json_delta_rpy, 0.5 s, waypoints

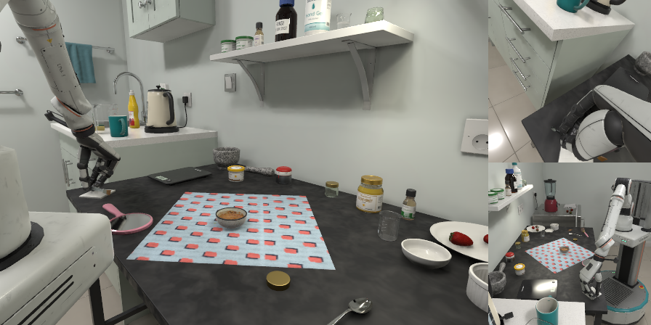R 721 281 31, -17 23 -96, 92 -32 -24, 0, tips 22 56 176, 34 74 178, 9 74 178, -14 61 79, -31 60 72. Camera -159 -312 320, 97 6 -22, 6 -100 0

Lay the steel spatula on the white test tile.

{"arm": {"position": {"x": 0.2, "y": -2.0, "z": 0.7}, "thumb": {"thumb_x": 0.8, "thumb_y": 11.1, "thumb_z": -4.3}, "index": {"index_x": -2.1, "index_y": -6.2, "index_z": -2.1}, "middle": {"middle_x": -0.9, "middle_y": -5.9, "middle_z": -2.3}, "ring": {"ring_x": -0.4, "ring_y": 0.5, "ring_z": -0.3}, "little": {"little_x": 0.7, "little_y": -0.1, "little_z": 0.0}}}
